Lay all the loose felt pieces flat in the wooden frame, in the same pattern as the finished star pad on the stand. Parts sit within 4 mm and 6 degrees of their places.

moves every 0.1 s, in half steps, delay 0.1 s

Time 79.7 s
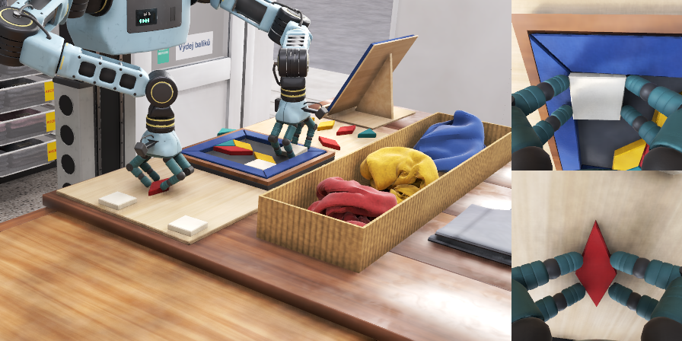C520 R457648622500600500407500537021t519482609i519519609m481519609r481481609e385568615 L531641681507599509442512419053t519535623i519466623m481466623r481535624e526579752

Rt500500499i500499499m500499499r500501499 L501500503
R499498502t500503498i500495497m500496497r500504497 L501494503
R499494502t500503497i500494496m500494496r500505496 L500486504r500499499
R499482502i500494496m500494496r500506496 L503476508499502502500
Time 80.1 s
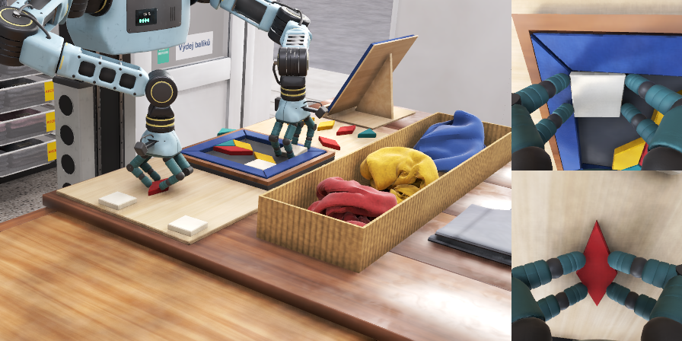C520 R457648622500600500407500537018t519483609i519517609m481517609r481483609e385568615 L531641681507599510442512419054t519536626i519465626m481466626r481536627e526578752

R501472503t500504498i500493496m500493496 L509468515499504502500t500501500i500499500m500499500r500501499
R509462510t500505497i500493495m500493495r500507495 L518468528497510503500t500503500i500496501m500497500r500504500
R521456522i500492495m500492495r500508495 L528472541497514503500t500504500i500495500m500495500r500505500
R543448541500496500500i500491494 L538478554498518505500t500504500i500495500
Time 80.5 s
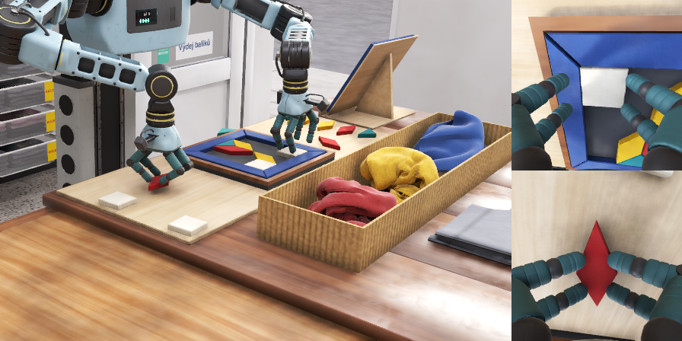C520 R457644623500600500407500537018t519483609i519517609m481517609r481483609e384567615 L532636683506599509440511421056t519537626i519464626m481464626r481536626e528577755

R563444560500494500500e567498492 L546480564498522505500m500496500r500503500
R587454582500492500500 L550486570498524505500i500498500r500502500
R602470597500490500500 L553490573496526505500
R611484605500490500500 L553494573495526507500i500499500
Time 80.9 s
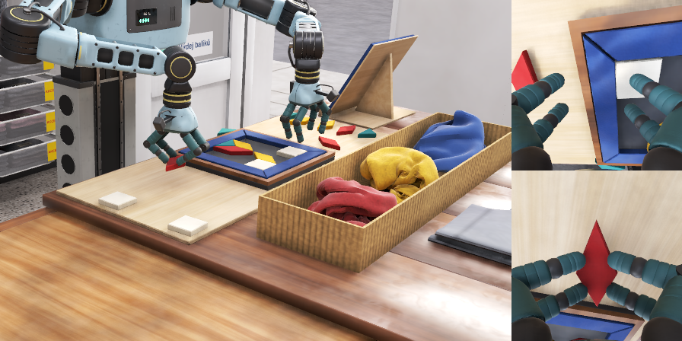C520 R467635631500600500406500535018t519483609i519517609m481517609r481483609e393567614 L539633693505600506431507428064t519541626i519460626m481460626r481540626e532574766

R613492606500490500500 L552498571495526507500r500501500
R613500606501490498500 L550502570496524505500
R608506602499490497500 L547506567496524505500
R595514592499490497500 L542510560497520503500
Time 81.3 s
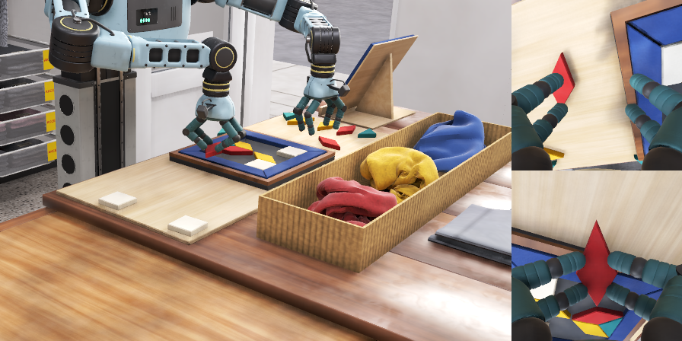C520 R486634649499600500404499529018t519483609i519517609m481517609r481483609e417571618 L549632705502600502420503440065t519541626i519459626m481459626r481541626e533572779

R578518576 L535516550497518503500
R556526553501494498500 L524522535499512502500
R536530533 L516524524500508500500
R517524516 L506518511500504500500
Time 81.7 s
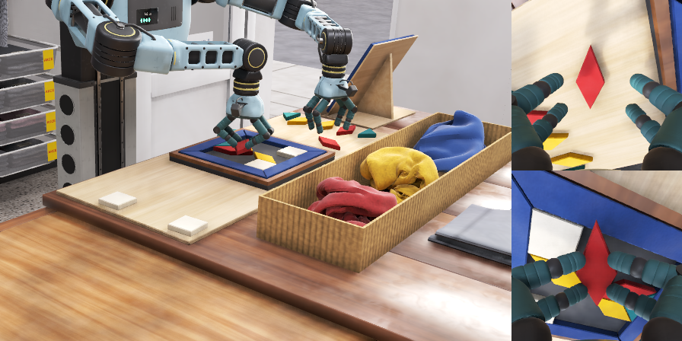C520 R501637663499600500403499524018t519483609i519517609m481517609r481483609e434574627 L555635714500600500414500449065t519541626i519459626m481459626r481541626e532572786

R506514507
hold
hold
hold
